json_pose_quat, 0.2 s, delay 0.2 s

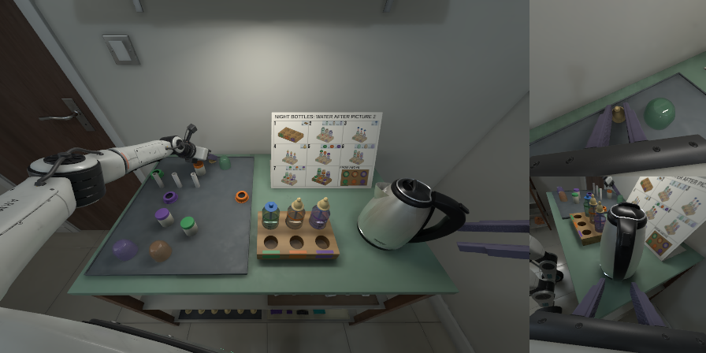R 470 -437 129, 28 67 -68, 92 -38 0, 55. L 758 407 31, 70 -9 -71, -12 -99 0, 25. Base. Head 12 44. Camera 150 17 554, 70 15 -69, 21 -98 0
{"right": {"position": [0.470, -0.437, 0.129], "rotation": [0.221, -0.763, -0.509, -0.331], "gripper": 0.055}, "left": {"position": [0.758, 0.407, 0.031], "rotation": [0.024, 0.922, -0.057, 0.381], "gripper": 0.025}, "base": [0.000, 0.000, 0.000], "head": [0.208, 0.768]}

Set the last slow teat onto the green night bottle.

{"left": {"position": [0.749, 0.400, 0.072], "rotation": [0.027, 0.922, -0.061, 0.381], "gripper": 0.023}, "head": [0.206, 0.767]}
